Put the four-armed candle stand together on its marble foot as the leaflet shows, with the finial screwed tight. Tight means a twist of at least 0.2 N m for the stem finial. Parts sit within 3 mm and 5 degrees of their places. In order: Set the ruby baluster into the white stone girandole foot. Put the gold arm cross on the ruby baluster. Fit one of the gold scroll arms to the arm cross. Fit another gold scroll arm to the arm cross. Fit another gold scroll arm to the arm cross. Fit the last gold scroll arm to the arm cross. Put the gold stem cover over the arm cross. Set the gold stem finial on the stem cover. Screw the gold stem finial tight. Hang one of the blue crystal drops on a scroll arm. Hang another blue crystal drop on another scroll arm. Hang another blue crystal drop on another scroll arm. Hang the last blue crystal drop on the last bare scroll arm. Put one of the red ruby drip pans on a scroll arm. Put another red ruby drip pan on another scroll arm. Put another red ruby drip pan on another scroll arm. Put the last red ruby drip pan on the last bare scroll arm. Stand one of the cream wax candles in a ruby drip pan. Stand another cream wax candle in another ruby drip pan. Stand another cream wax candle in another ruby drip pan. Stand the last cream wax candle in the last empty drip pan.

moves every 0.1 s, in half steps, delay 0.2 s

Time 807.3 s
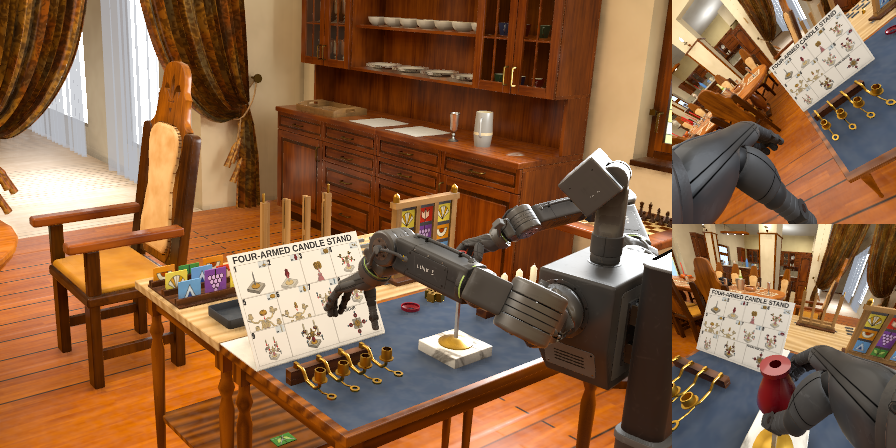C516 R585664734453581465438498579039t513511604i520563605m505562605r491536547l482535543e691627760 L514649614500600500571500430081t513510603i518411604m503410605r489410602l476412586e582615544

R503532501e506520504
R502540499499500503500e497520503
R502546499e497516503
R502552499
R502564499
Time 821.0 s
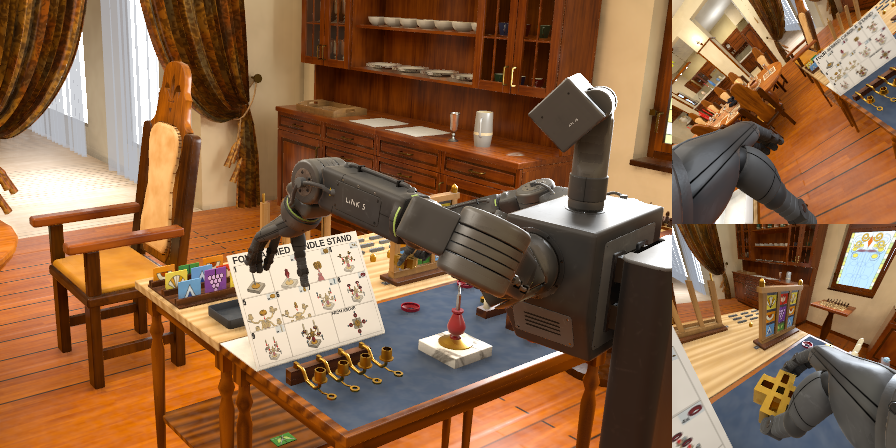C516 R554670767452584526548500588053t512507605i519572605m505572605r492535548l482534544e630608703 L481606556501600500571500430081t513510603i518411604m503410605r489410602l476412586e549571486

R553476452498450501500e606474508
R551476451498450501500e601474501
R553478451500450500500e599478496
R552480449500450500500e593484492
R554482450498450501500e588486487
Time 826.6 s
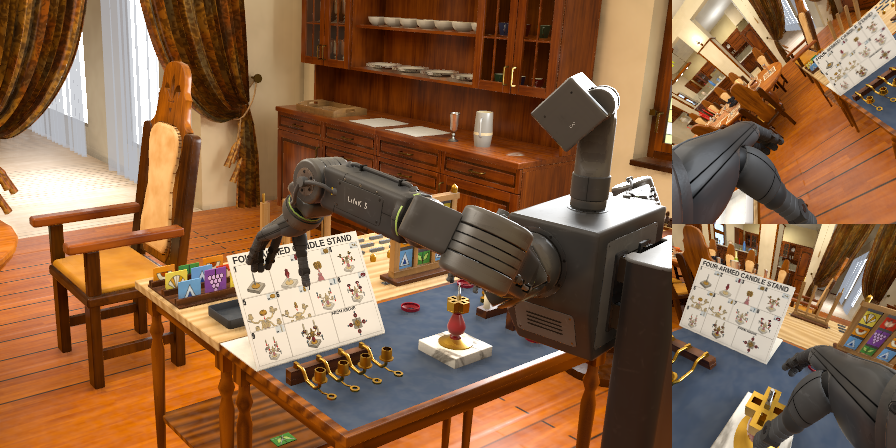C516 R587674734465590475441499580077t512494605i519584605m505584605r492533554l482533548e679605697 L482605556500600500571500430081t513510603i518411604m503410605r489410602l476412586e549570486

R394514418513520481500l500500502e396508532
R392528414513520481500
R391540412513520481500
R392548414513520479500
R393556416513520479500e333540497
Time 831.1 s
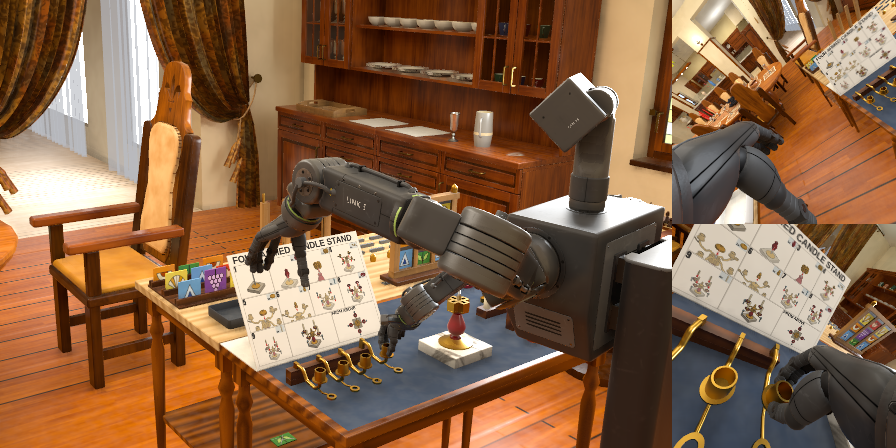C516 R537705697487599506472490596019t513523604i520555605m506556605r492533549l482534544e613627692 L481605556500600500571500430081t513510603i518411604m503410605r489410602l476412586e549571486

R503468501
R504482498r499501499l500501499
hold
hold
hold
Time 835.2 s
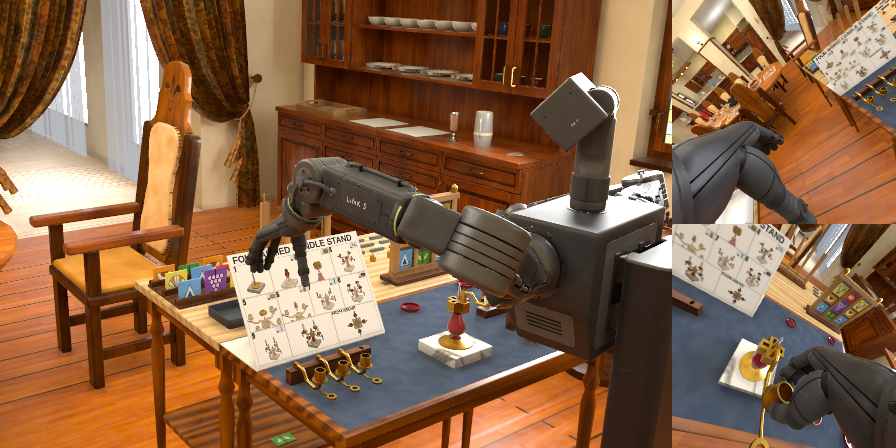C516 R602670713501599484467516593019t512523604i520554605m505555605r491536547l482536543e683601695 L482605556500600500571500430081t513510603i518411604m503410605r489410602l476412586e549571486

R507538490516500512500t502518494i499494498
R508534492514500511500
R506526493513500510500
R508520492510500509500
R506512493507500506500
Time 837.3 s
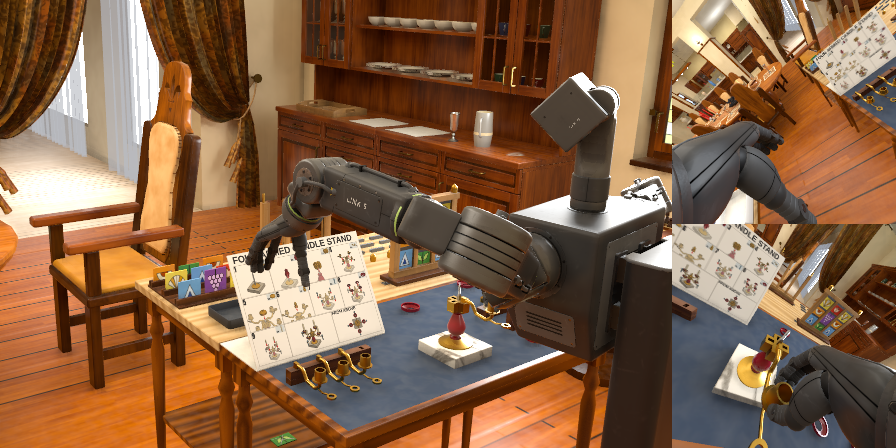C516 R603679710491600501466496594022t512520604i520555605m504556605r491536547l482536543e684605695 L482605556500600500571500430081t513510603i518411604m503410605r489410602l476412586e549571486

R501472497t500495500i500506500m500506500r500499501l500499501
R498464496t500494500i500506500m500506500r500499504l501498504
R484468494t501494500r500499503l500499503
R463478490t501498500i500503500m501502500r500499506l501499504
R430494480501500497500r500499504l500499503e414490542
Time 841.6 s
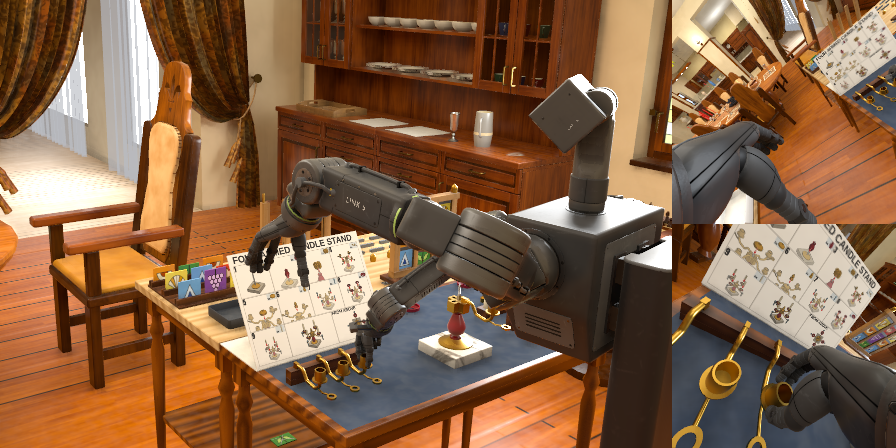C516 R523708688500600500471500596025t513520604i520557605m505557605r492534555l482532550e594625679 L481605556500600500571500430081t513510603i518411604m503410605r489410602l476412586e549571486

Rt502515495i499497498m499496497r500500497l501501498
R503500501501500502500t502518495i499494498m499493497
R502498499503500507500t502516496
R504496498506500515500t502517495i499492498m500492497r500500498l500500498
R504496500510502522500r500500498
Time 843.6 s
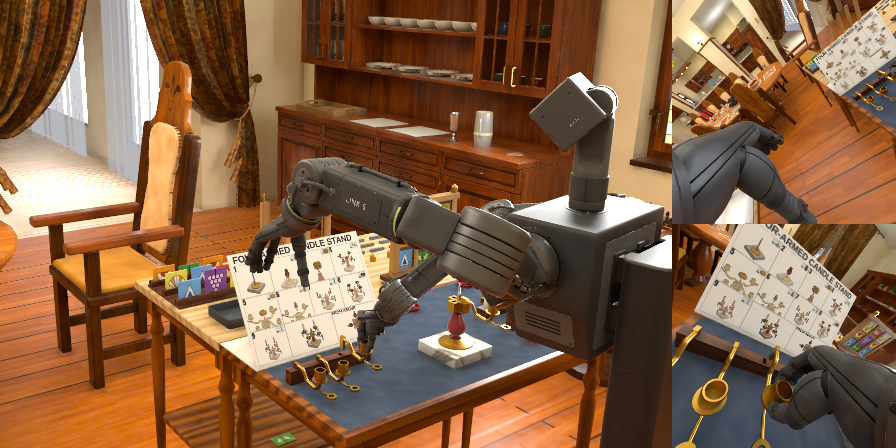C516 R523699688487599506472490596019t513523604i520555605m505555605r492536547l482535543e598620684 L481605556500600500571500430081t513510603i518411604m503410605r489410602l476412586e549570486

R503446547
R516436576
R533434599500498500500e554450548
R552436613e567448553
R563442608499490498500e578446553
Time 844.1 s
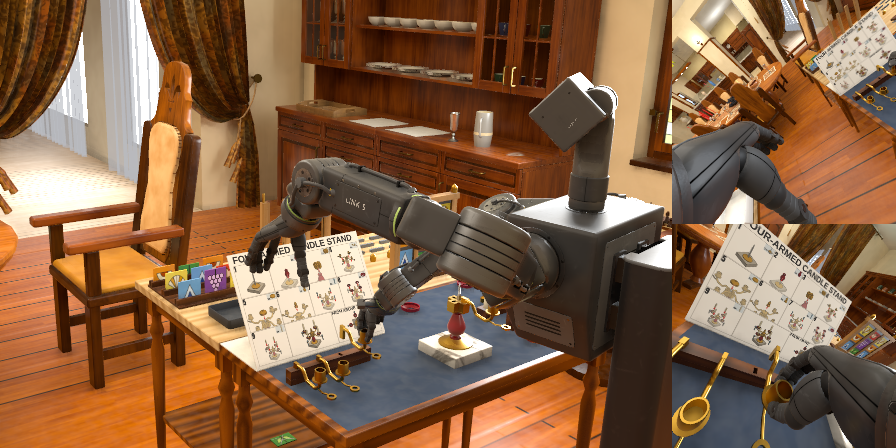C516 R524691696487599507472490596019t513523604i520555605m505555605r492536547l482535543e603614690 L481606556501600500571500430081t513510603i518411604m503410605r489410602l476412586e549570486

R568450595498476496500
R569458581498462495500
R570462574495454493500
R570466570495452493500
R571466567495450493500e588462522
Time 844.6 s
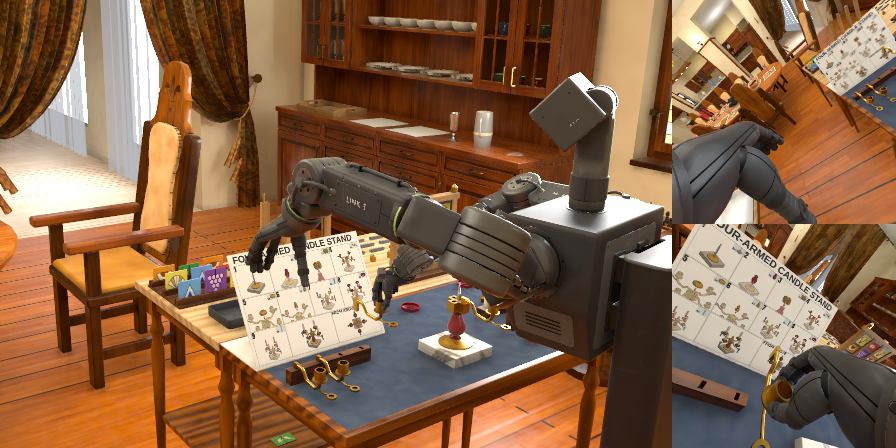C516 R536681716488599504459492591019t513523604i520555605m505555605r492536547l482535543e621604700 L482605556500600500571500430081t513510603i518411604m503410605r489410602l476412586e549571486

R572468564497450493500
R573468562497450493500t501518495e580474513
R576470558499452492500e578484509
R577472556499452492500
R576474554499452492500
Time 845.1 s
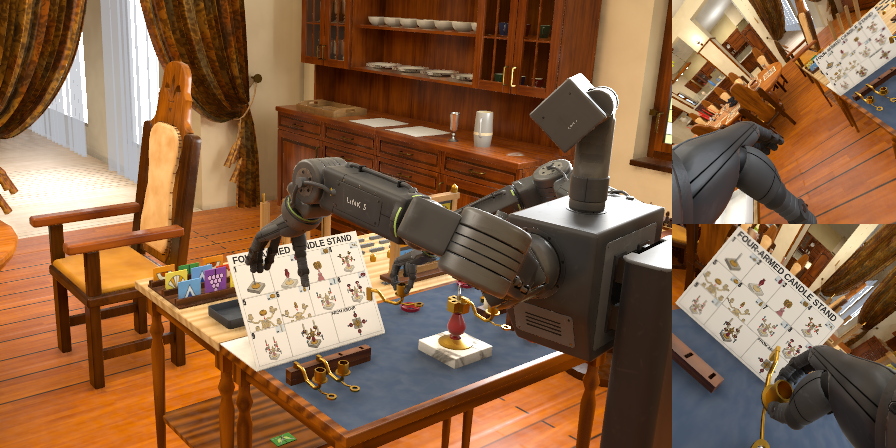C516 R548675728493600498432497574019t513523604i520555605m505555605r492536547l482535543e635598704 L482605556500600500571500430081t513510603i518411604m503410605r489410602l476412586e549571486

R578474553499450494500
R577474551501450493500
R580474548501450493500
R582476543501450493500
R586476536501448493500
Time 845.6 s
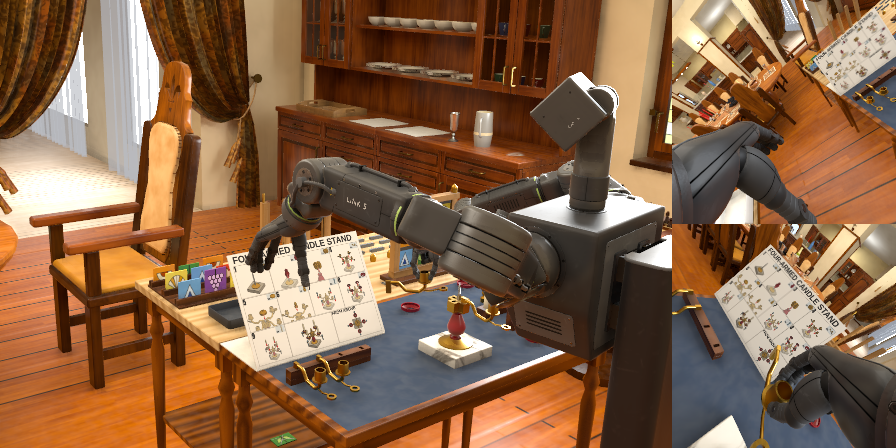C516 R564670739500600496412502547019t513523604i520555605m505555605r492536547l482535543e649597704 L482605556500600500571500430081t513510603i518411604m503410605r489410602l476412586e549570486

R587476534503448492500
R587476534503448492500
R590478530505450491500
R590480526505450491500
R593484518505450491500
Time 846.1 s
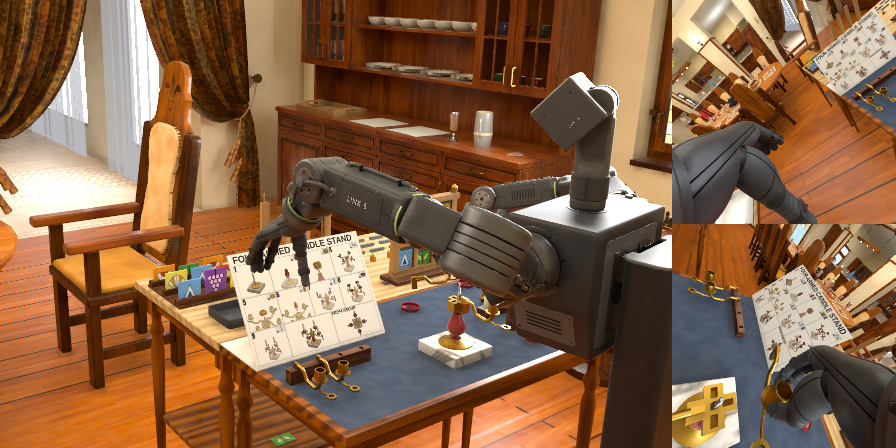C516 R583665748508600499401508510019t513523604i520555605m505555605r492536547l482535543e660602703 L482605556500600500571500430081t513510603i518411604m503410605r489410602l476412586e549570486

R595488506506450493500e533498494
R588496496506454493500e534498494
R573508487504460494500e530498493
R550512485504470494500
hold
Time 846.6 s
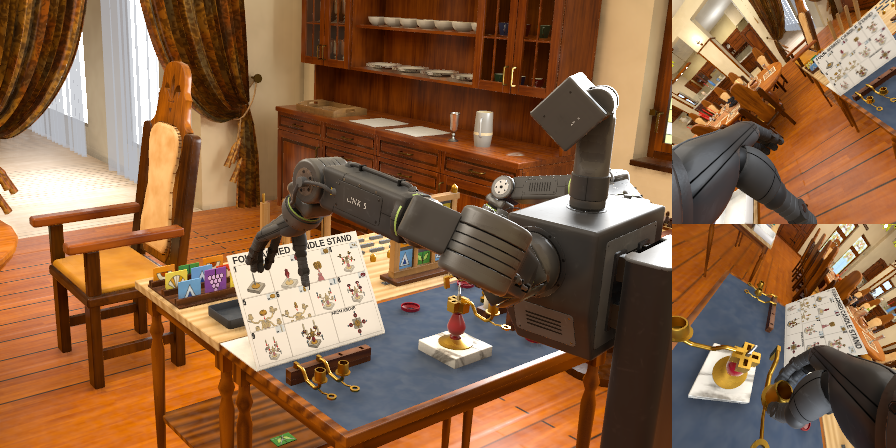C516 R601663751511599506403513477019t513523604i520555605m505555605r492536547l482535543e667602702 L482605556500600500571500430081t513510603i518411604m503410605r489410602l476412586e549571486

R512504493501492497500
R505500496
Rt500518494
hold
hold
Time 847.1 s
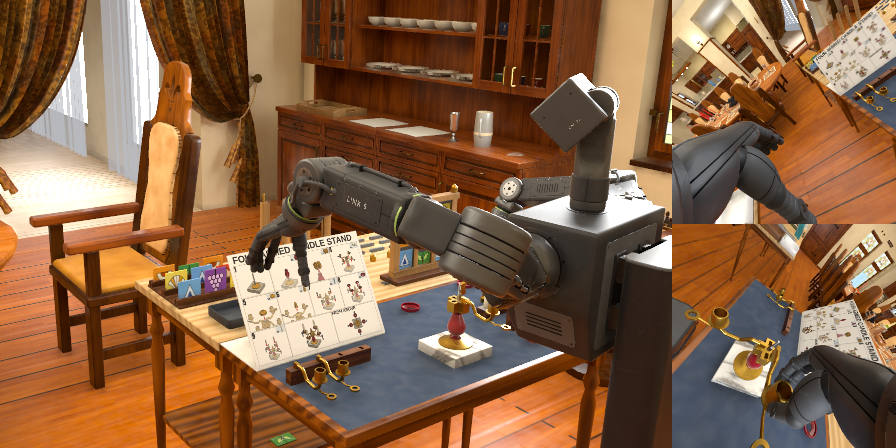C516 R606665749513599509407515468019t513523604i520555605m505555605r492536547l482535543e668602701 L482605556500600500571500430081t513510603i518411604m503410605r489410602l476412586e549571486

hold
hold
R501496497
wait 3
R500506496500502500500
R499514494503504501500
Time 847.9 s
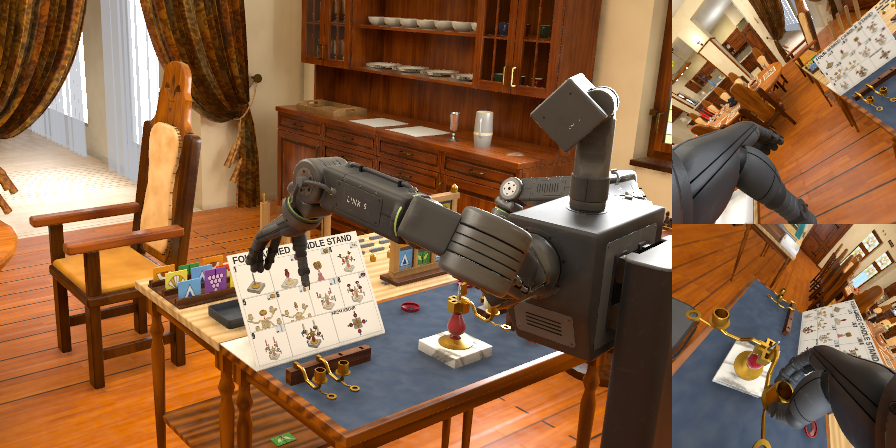C516 R606665749513599509407515467019t512523604i520555605m505555605r492536547l482535543e669602701 L482605556500600500571500430081t513510603i518411604m503410605r489410602l476412586e549571486

R500516491
R504512489
R508506488
R508502488500500500500
R507500495497500499500
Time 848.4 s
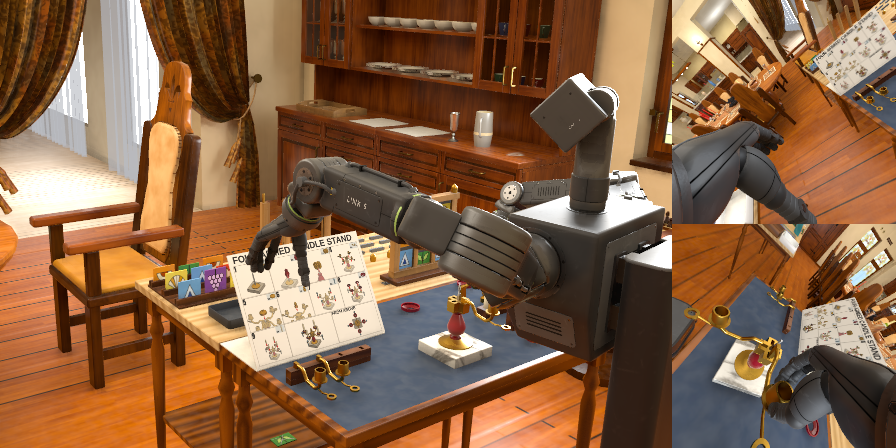C516 R606667748513599510406515469019t512523604i520555605m505555605r492536547l482535543e670603701 L482605556500600500571500430081t513510603i518411604m503410605r489410602l476412586e549571486

R504502500494502501500t502518494m499491497
R501506506487502501500
R499512512484502503500
R497516512481502506500
R500520511481502511500
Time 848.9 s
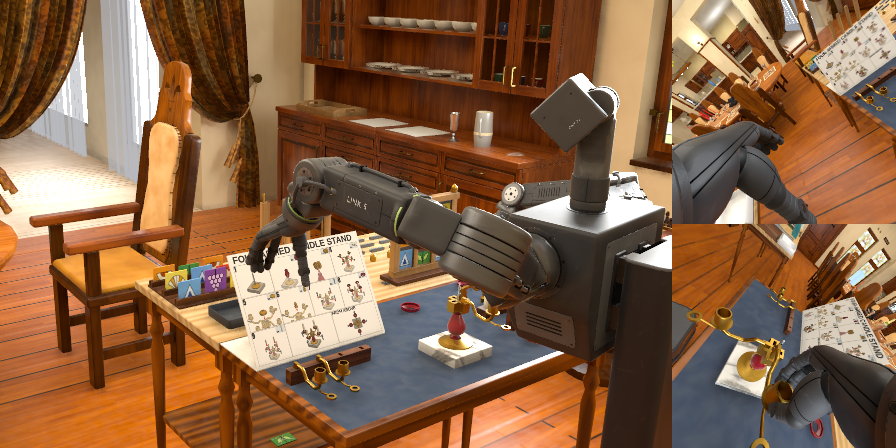C516 R607668748513599505406514469019t512523604i520555605m504555605r492536547l482535543e670603701 L482605556500600500571500430081t513510603i518411604m503410605r489410602l476412586e549571486

R504528509482502514500
R510534507485500515500
R510536507487500515500
R509532505490500513500
R508526503492500512500
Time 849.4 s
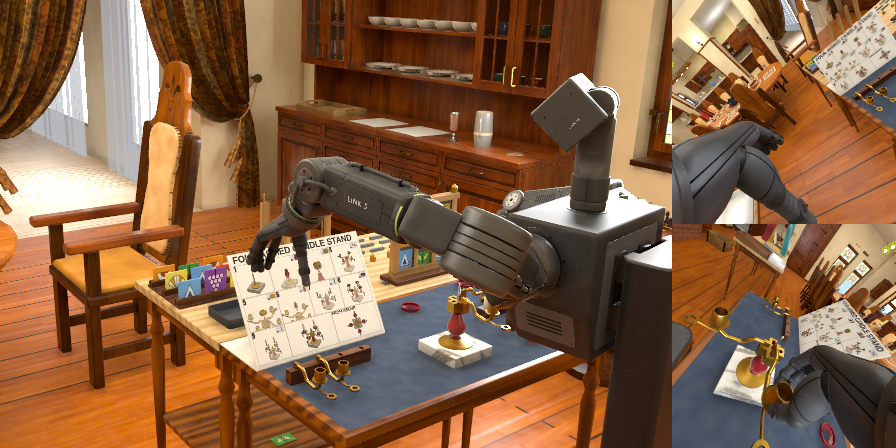C516 R607674750505600492405502469019t511522604i520554605m504555605r492536547l482535543e663608702 L482605556500600500571500430081t513510603i518411604m503410605r489410602l476412586e549571486

R506518499494500511500
R506510499
R504504498497500503500
hold
hold
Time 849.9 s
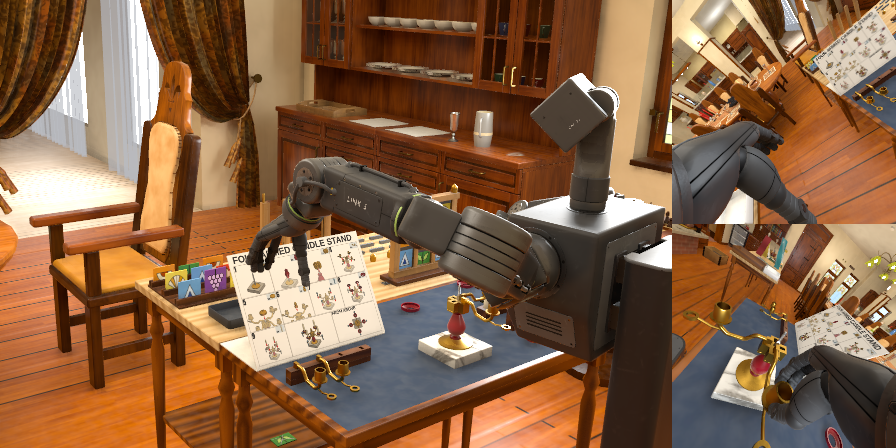C516 R608679751497599487405493469019t511523604i520554605m504555605r492536547l482535543e659614703 L482605556500600500571500430081t513510603i518411604m503410605r489410602l476412586e549571486

hold
Rt503519494
R501500497t502510498i499495499m500495499
Rt499500500i500499500m500499500
R501498497t500499500i500501500m500501500
Rt500499500i500502500m500502500
R502494499t500499500i500502500m500503500
R502488499t500498500i500503500m500503500
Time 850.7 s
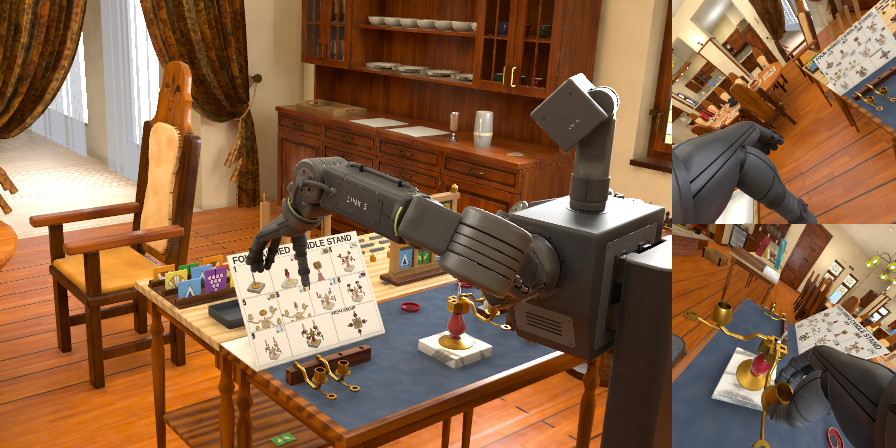C516 R608679751497599486405493469023t511520605i520555605m504556606r492536547l482535543e658614703 L482605556500600500571500430081t513510603i518411604m503410605r489410602l476412586e549571486

R499478498t501493500i500507500m500507500r500499503l500498502
R499468498l500499502
R498452496t501496500i500505500m501504500r500498506l501498505
R503434497t501499500l501499503e523466498
R503424497r500500503e522458499
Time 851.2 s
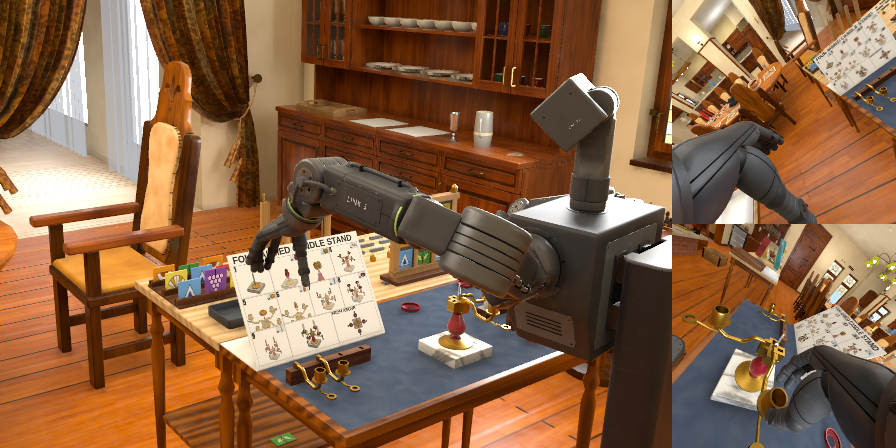C516 R608676751497599486405493469035t512515605i520562605m504563606r492535549l481534544e659613703 L482605556500600500571500430081t513510603i518411604m503410605r489410602l476412586e549571486

R503424497r500500502l500500501e519462498
R504440498t500501500l500500501
R502462499r500500502l500500501
Rl500500501
Rl500500501
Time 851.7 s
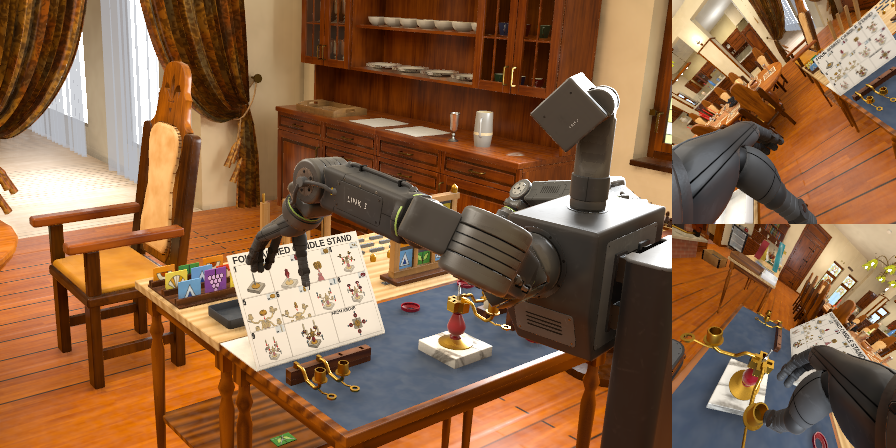C516 R608663751497599487405493469037t513514605i520564605m505564606r492534554l482533548e663606702 L482605556500600500571500430081t513510603i518411604m503410605r489410602l476412586e549571486

Rl500500502
hold
hold
B505506500
B515515500
B525525500
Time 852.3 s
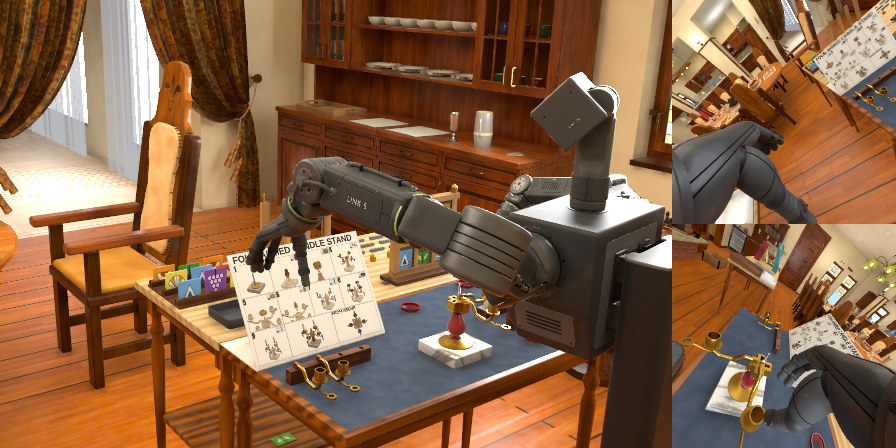C516 R608661751497599486405493469037t513515605i520564605m505564606r492534555l482533550e664605702 L482605556500600500571500430081t513510603i518411604m503410605r489410602l476412586e549570486

B532534500
B538540500
B541542500
B540542500
B537539500
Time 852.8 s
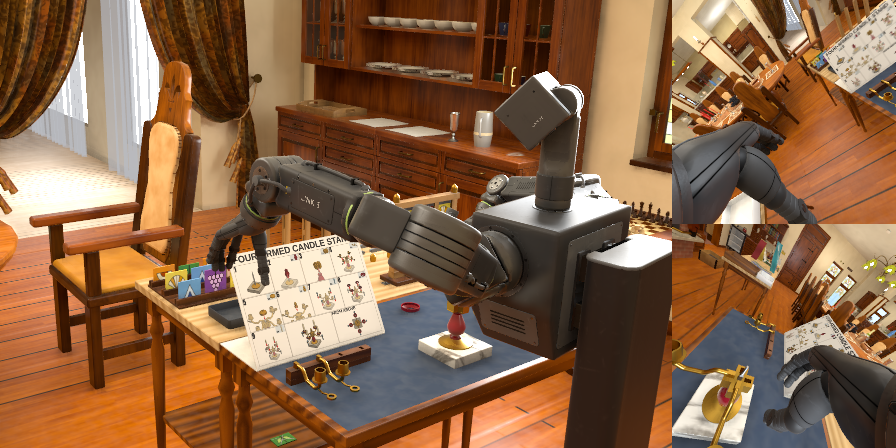C516 R588661750497599486405493469037t513515605i520564605m505564606r492534555l482533550e644605702 L462605555500600500571500430081t513510603i518411604m503410605r489410602l476412586e529571485

B531532500
B523524500
B513514500
hold
hold
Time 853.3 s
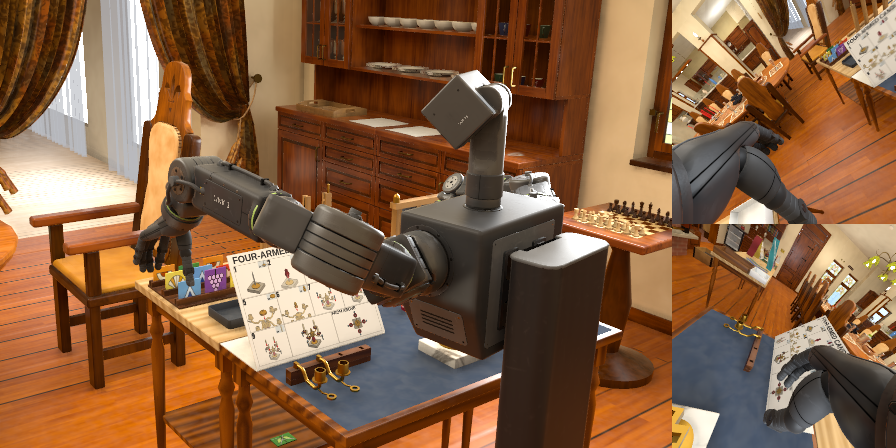C516 R561661749498599486405494469037t513515605i520564605m505564606r492534555l482533550e618605701 L434606554501600500571499430081t513510603i518411604m503410605r489410602l476412586e503571484

hold
hold
hold
hold
hold
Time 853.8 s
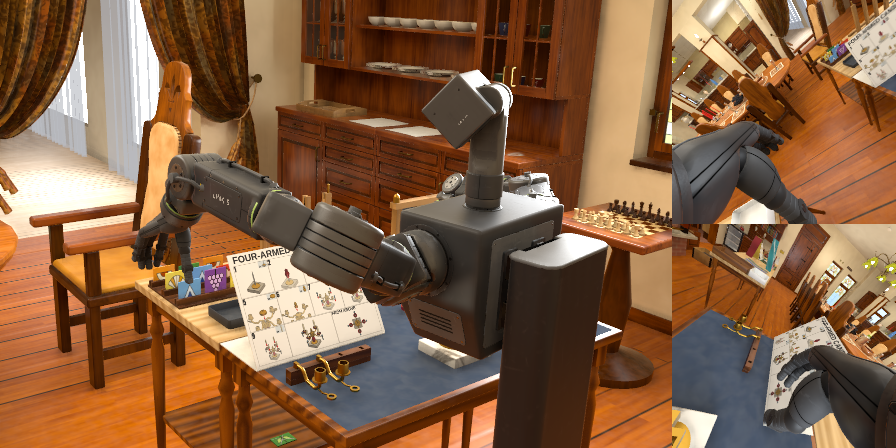C516 R561661749497599486405493469037t513515605i520564605m505564606r492534555l482533550e616605701 L435605555500600500571500430081t513510603i518411604m503410605r489410602l476412586e501570484

hold
hold
hold
hold
hold
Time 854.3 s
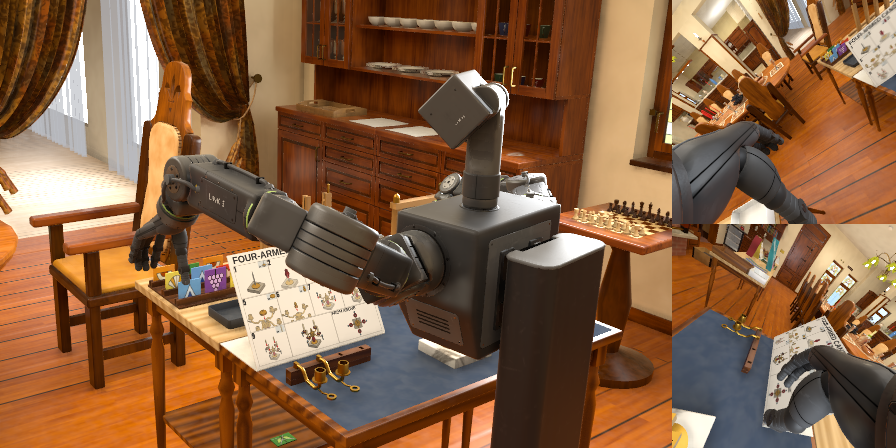C516 R561661749497599486405493469037t513515605i520564605m505564606r492534555l482533550e616605701 L434605554500600500571500430081t513510603i518411604m503410605r489410602l476412586e501570484

hold
R488502477502490499500
R474506455502478499500
R456512430504466500500
R442516414504458500500
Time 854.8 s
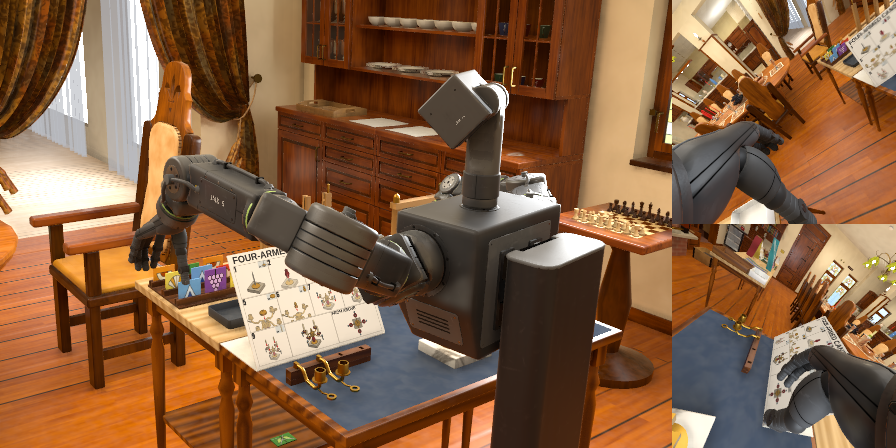C516 R560661748498599486405493468037t513515605i520564605m505564606r492534555l482533550e616605701 L434605555500600500571500430081t513510603i518411604m503410605r489410602l476412586e501570484

R432518405504452500500
R428518401503450501500e472498506
R428520401503450501500
R429520398503450501500
R433522396503450503500
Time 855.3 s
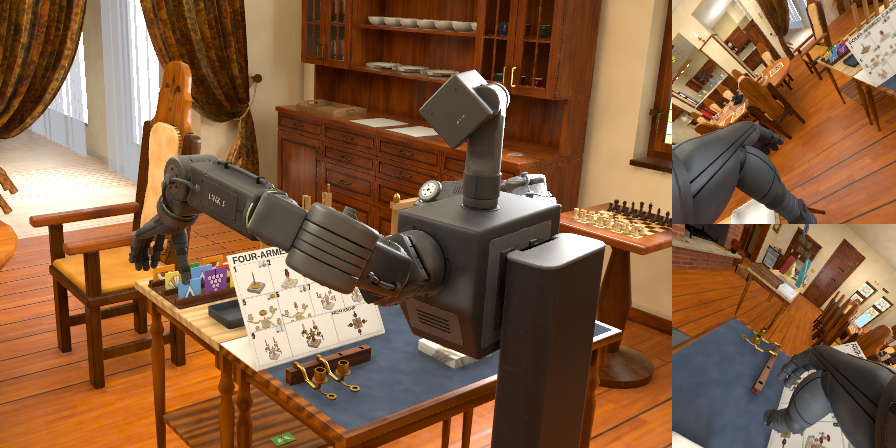C516 R549664733501599489418495443037t513515605i520564605m505564606r492534555l482533550e615606701 L434605554500600500571500430081t513510603i518411604m503410605r489410602l476412586e501570484

R433524396503450503500
R433530398503450503500e439510505
R432534401503450503500e430512505 Le498502501
R432538401503450503500e422514502
R433540403503450503500e416520498
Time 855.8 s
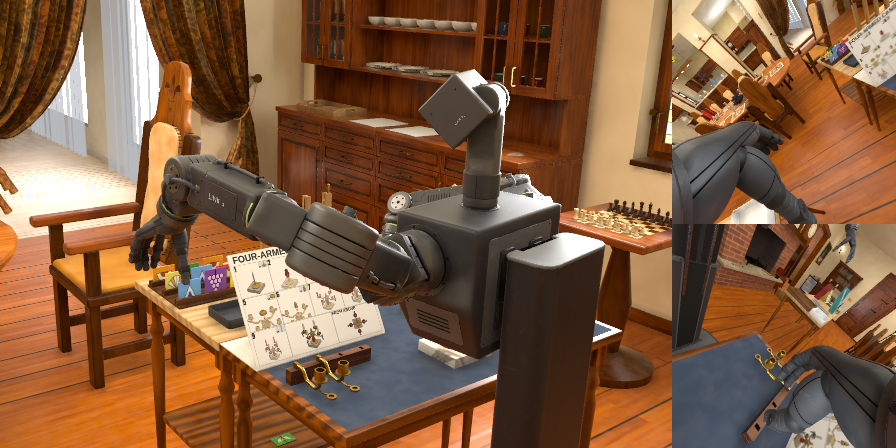C516 R534669712504600493443496418037t513515605i520564605m505564606r492534555l482533550e606607702 L434605554500600500571500430081t513510603i518411604m503410605r489410602l476412586e501570484

R433538403504450505500e416522493
R436542404504450505500e412524488
R439550407502450505500e405528483
R443560411502450504500
R452574421502450504500e403536468
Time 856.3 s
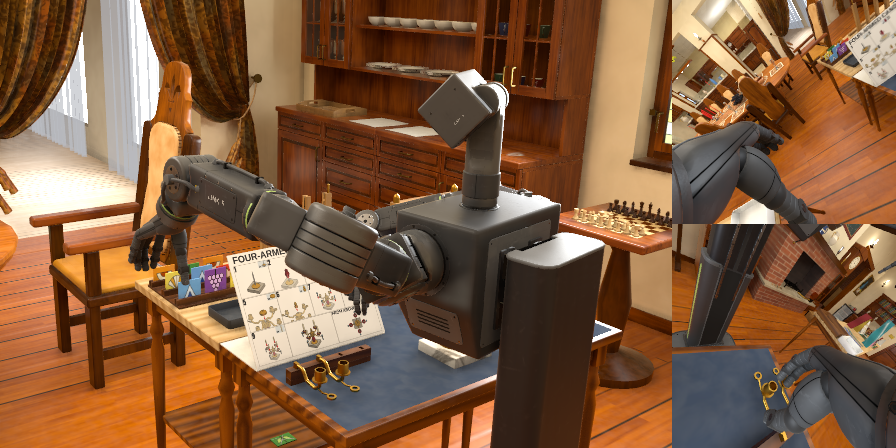C516 R520678693504600497476498403037t513515605i520564605m505564606r492534555l482533550e589610702 L434605554500600500571500430081t513510603i518411604m503410605r489410602l476412586e501570484

R462586434502452505500e408538464
R476588456502456505500e420538463
R487580475502462505500
R496554491
R501528497501488502500
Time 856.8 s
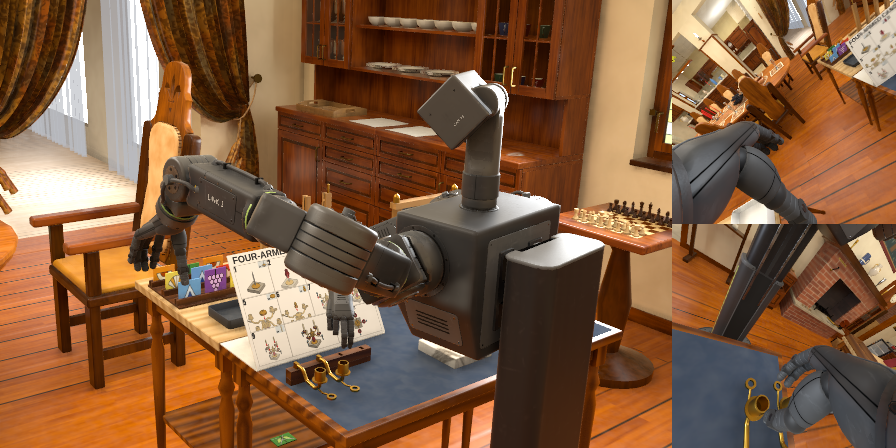C516 R510693678502600499510499401037t513515605i520564605m505564606r492534555l482533550e571618696 L434606554500600500571500430081t513510603i518411604m503410605r489410602l476412586e501571484

hold
hold
hold
hold
hold
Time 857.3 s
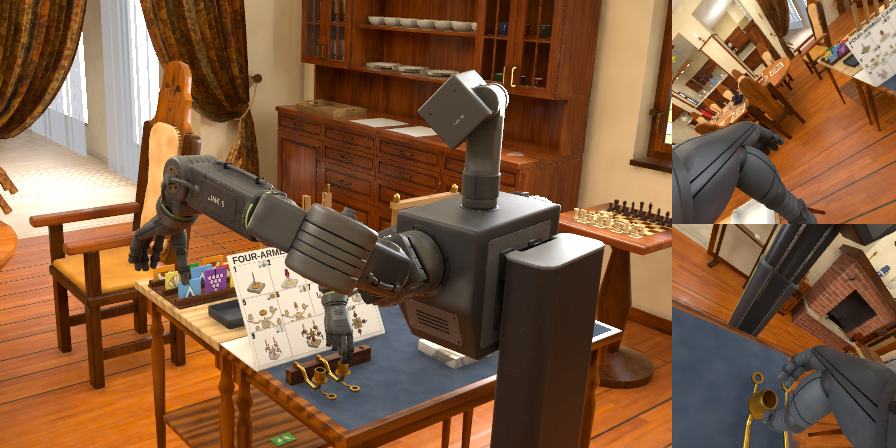C516 R509700676500600500521500402037t513515605i520564605m505564606r492534555l482533550e566621693 L434605554500600500571500430081t513510603i518411604m503410605r489410602l476412586e502571484

hold
R505500502
hold
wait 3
R503516501
R503534501
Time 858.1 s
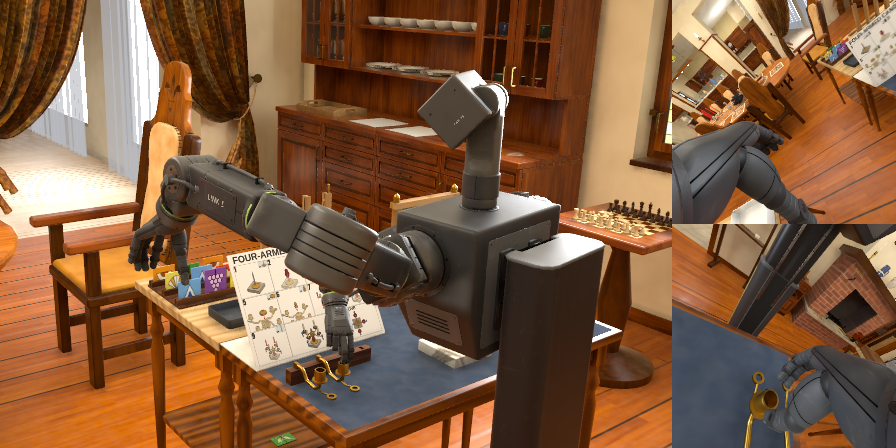C516 R510700677500600500521500402037t513515605i520564605m505564606r492534555l482533550e566621693 L434605554500600500571500430081t513510603i518411604m503410605r489410602l476412586e502571484

R503544501501498502500
R503540501
R504528498
hold
hold
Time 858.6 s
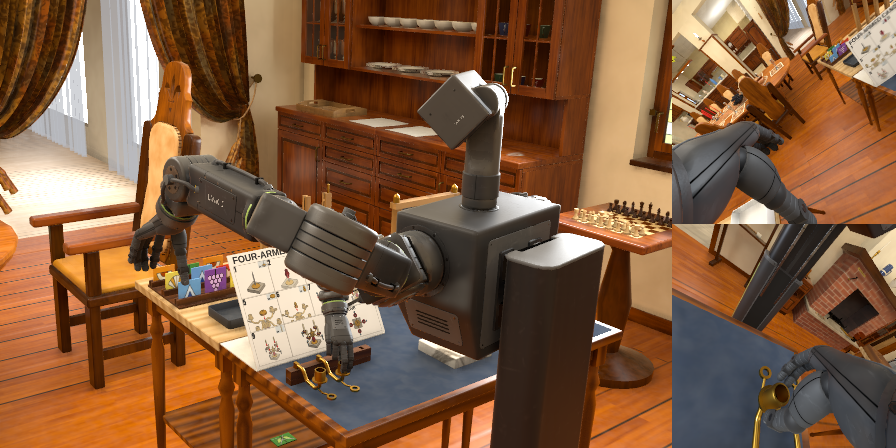C516 R510707677500600500521500402037t513515605i520564605m505564606r492534555l482533550e565625691 L434605554500600500571500430081t513510603i518411604m503410605r489410602l476412586e502571484

hold
hold
Rt500506500i500494500m500494500
R503498501t500512500i500489500m500488500
Rt500512500i500488500m500487500
Rt500502499i500499499m500498499
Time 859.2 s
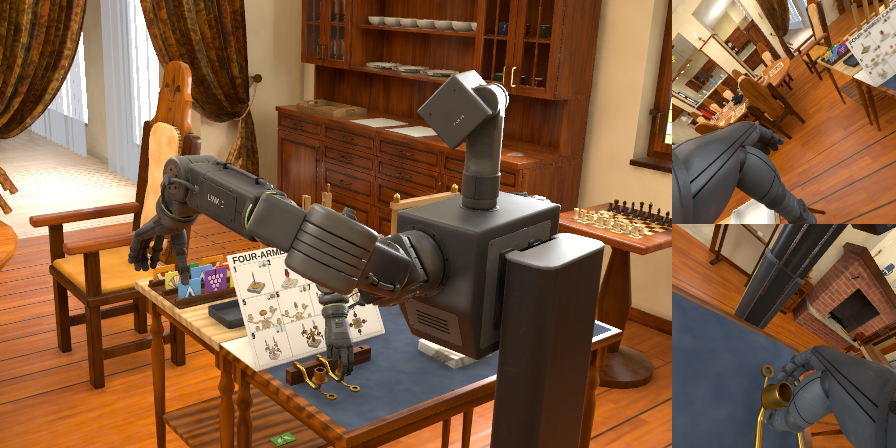C516 R510708677500600500521500402031t513517605i520561605m505561606r492534555l482533550e565627690 L434605554500600500571500430081t513510603i518411604m503410605r489410602l476412586e502571484

R501498502t501508498i499499499m500498498r500500499l500500499
Rt502515495i499495498m500494496r500500497l501500498
Rt502519494i499492498m499491496
Rt502517494l501500498
R504496500504502509500t502518494i499490497m499489496r500500498l500500498
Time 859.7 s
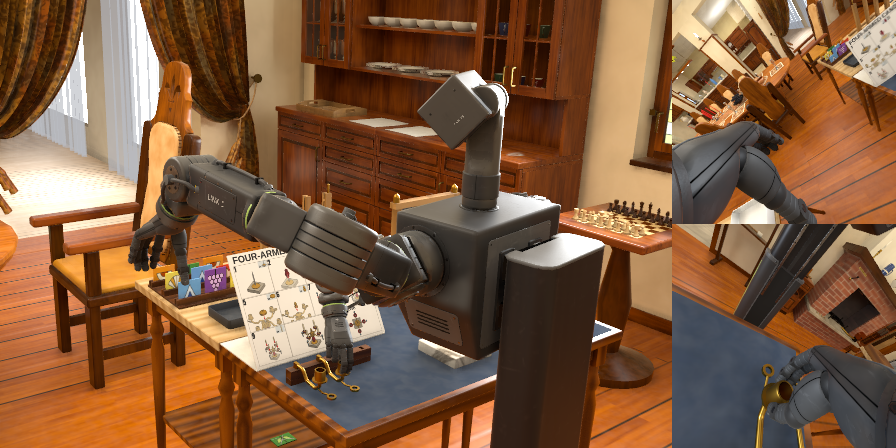C516 R510708677500600500521500402021t513523604i520556605m506556605r492534553l482533549e564627690 L434605554500600500571500430081t513510603i518411604m503410605r489410602l476412586e502571484

R506496499507502516500r500500498
R510494498510502524500r499500498l500500498
R509494496511500526500r499500498e542480525
R507488497508500518500
R505480498505500511500i498492498r500501498l500501498
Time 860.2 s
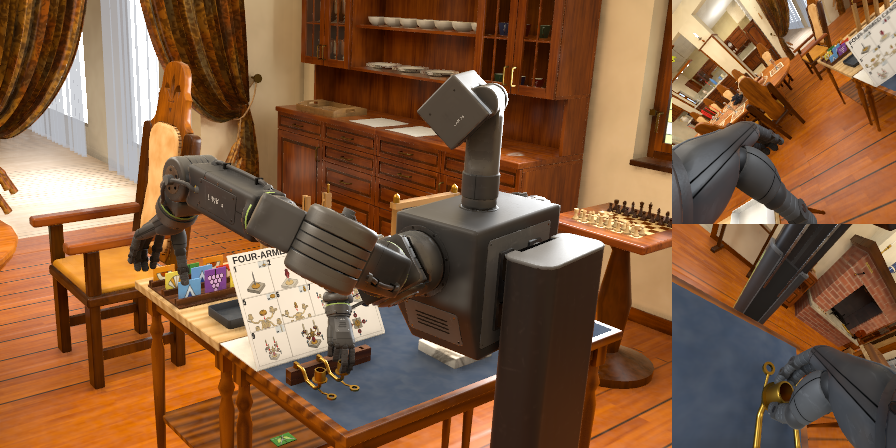C516 R510707677491600504520506402019t512523604i521555605m504556605r492534551l482533546e568625693 L434605554500600500571500430081t513510603i518411604m503410605r489410602l476412586e502571484

R504472500
R503466501
R503460501
R503460501r500501499l500501499
R503470501
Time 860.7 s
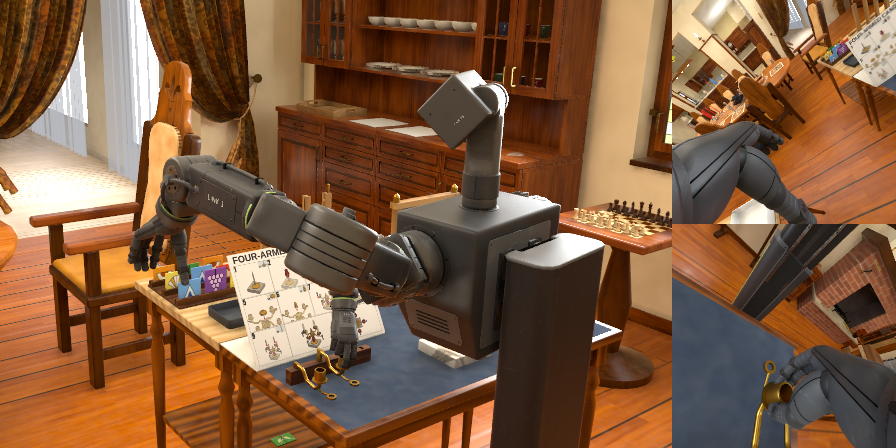C516 R510703677485599507520510403019t512523604i520555605m504555605r492535548l482534544e573621696 L434605554500600500571500430081t513510603i518411604m503410605r489410602l476412586e502571484

hold
hold
R502496499
hold
hold
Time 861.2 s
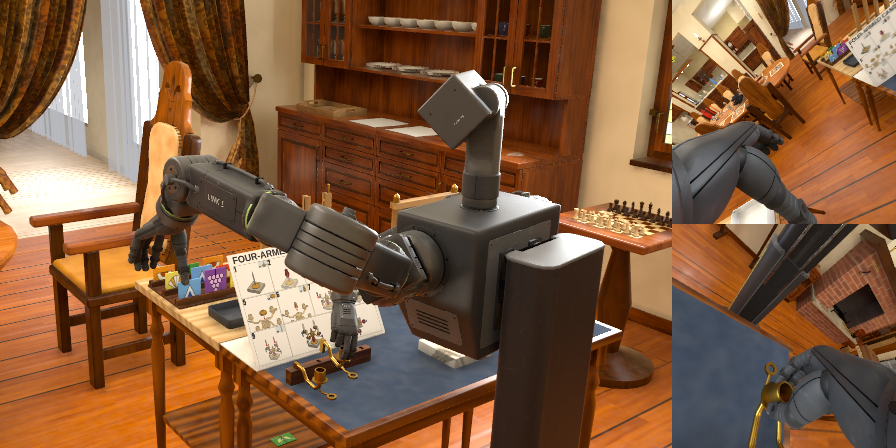C516 R510698677485599507520510403019t513523604i520555605m504555605r492536548l482535543e575619697 L434605554500600500571500430081t513510603i518411604m503410605r489410602l476412586e501571484

R511486506497510499500t500518494m501491497
R522472515496520500500
R536460523493530499500e557474521
R549454531490538498500e573472522
R557452536490542498500e580468522
R562452541488544499500
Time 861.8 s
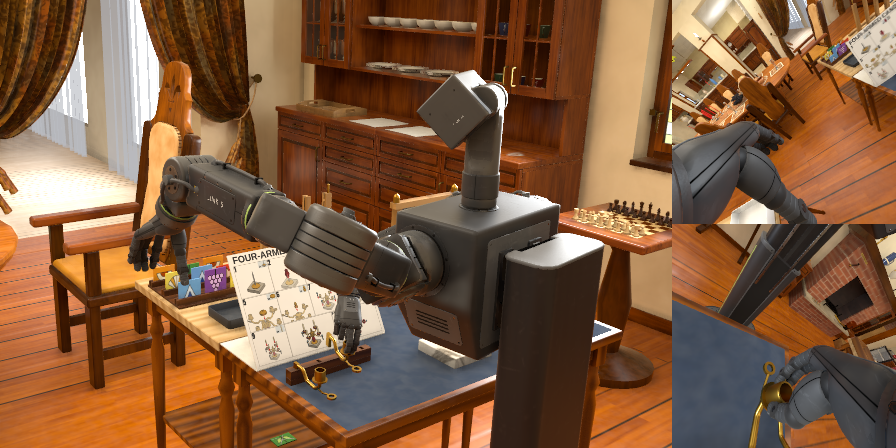C516 R513694679486599507509508401020t513523604i520555605m506555606r492536548l482535543e579617699 L434605554501600500571500430081t513510603i518411604m503410605r489410602l476412586e502571484

R561452543488546499500
R561454545489546500500
R561456545489546500500
R563458544487544501500
R562458542488544503500
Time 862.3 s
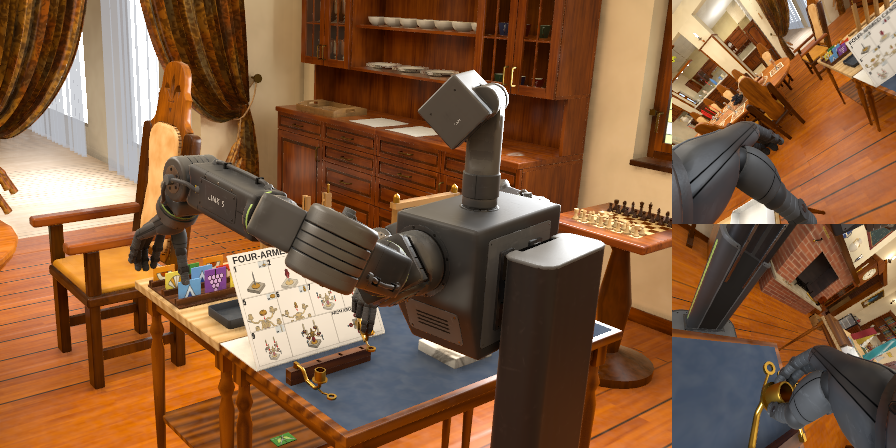C516 R525685688488599503477500403020t513523604i520555605m506555606r492536548l482535543e597611702 L434605554500600500571500430081t513510603i518411604m503410605r489410602l476412586e501571484

R561458543488546503500
R561460545490546502500e589478483
R561462545490546502500
R563462544489544505500
R563462544490544507500
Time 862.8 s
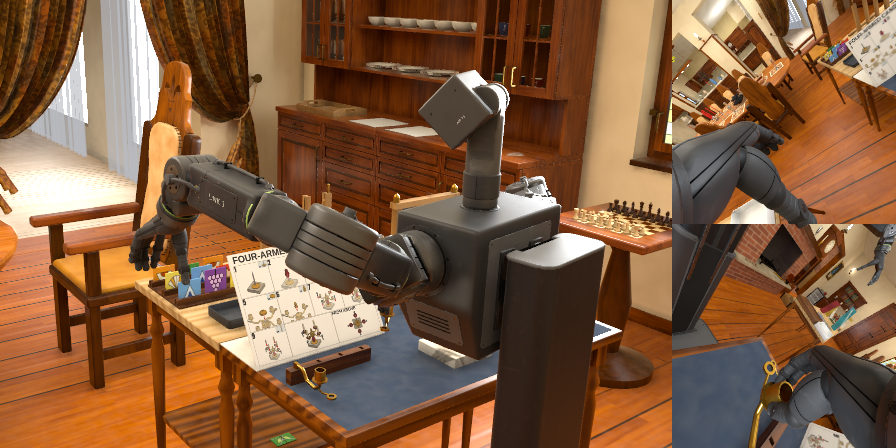C516 R537677697487599499448492415020t513523604i520555605m506555606r492536548l482535543e617608700 L434605554500600500571500430081t513510603i518411604m503410605r489410602l476412586e501571484

R564462546490544507500
R566464545492546506500
R568466545492546506500
R567466543492546508500
R569470544492544508500
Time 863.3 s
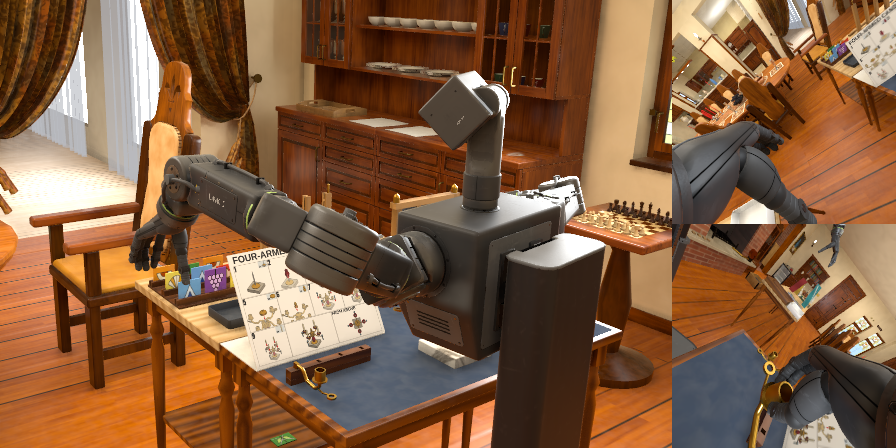C516 R550669706482598497424484437020t513523604i520555605m506555606r492536548l482535543e634605694 L434605554500600500571500430081t513510603i518411604m503410605r489410602l476412586e501571484

R568474545493544510500
R561482539495540509500
R549492531496532506500
R532498519497520503500
hold
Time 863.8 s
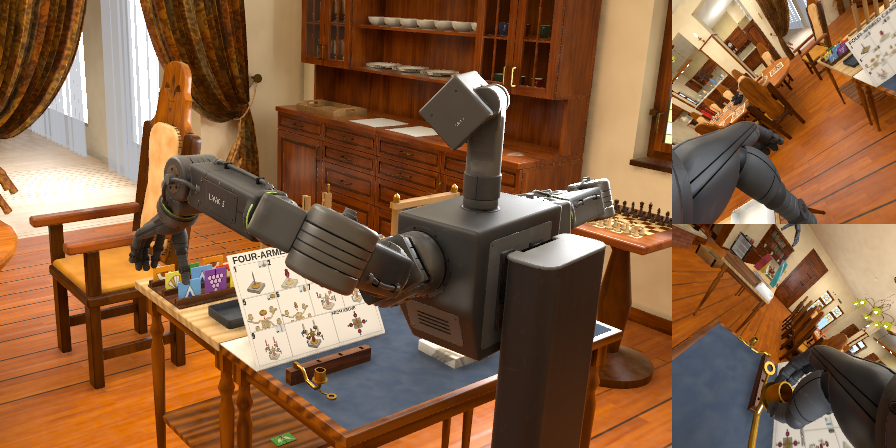C516 R563664715476597499410477463020t513523604i520555605m506555606r492536548l482535543e648604685 L434605554500600500571500430081t513510603i518411604m503410605r489410602l476412586e501571484

R505500502500504500500
hold
hold
hold
hold
hold
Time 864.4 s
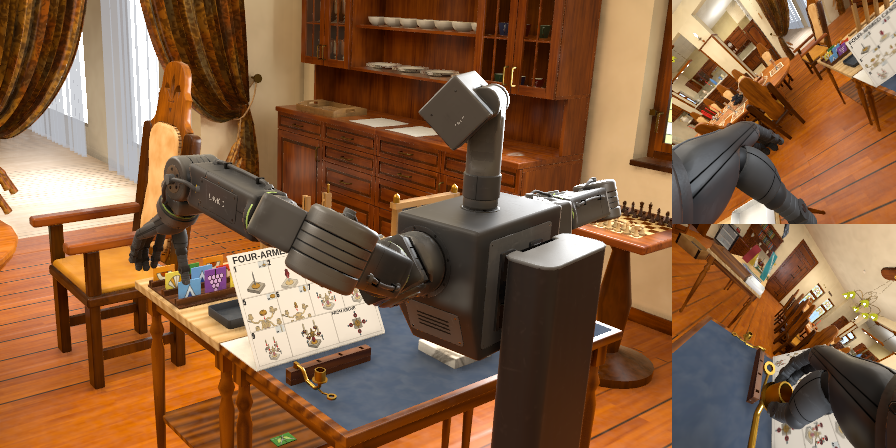C516 R565664717475597499408476469020t513523604i520555605m506555606r492536548l482535543e651604683 L434605555500600500571500430081t513510603i518411604m503410605r489410602l476412586e501571484

R501498497
R500498496
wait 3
R502498499506504504500
R502500499512508508500
R504508498
R505516498
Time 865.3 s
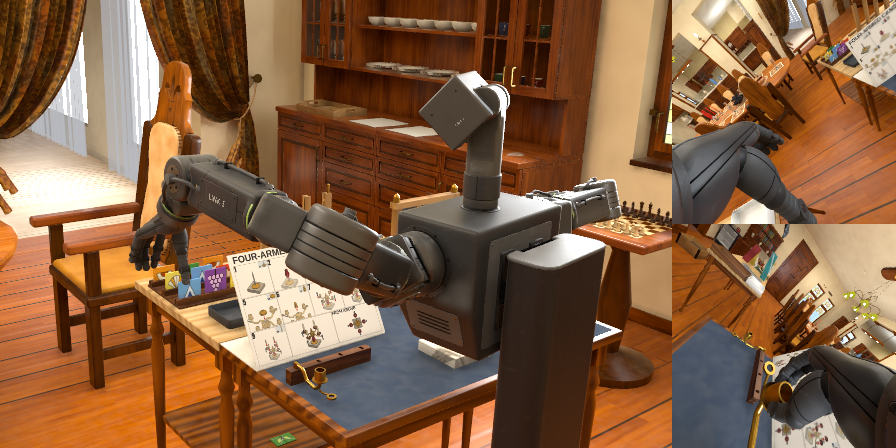C516 R565664717474597500408476470020t513523604i520555605m506555606r492536548l482535543e651604682 L434605555500600500571500430081t513510603i518411604m503410605r489410602l476412586e501571484

R507516495
R508512494
R509506492
R509502490
R506502493499500498500
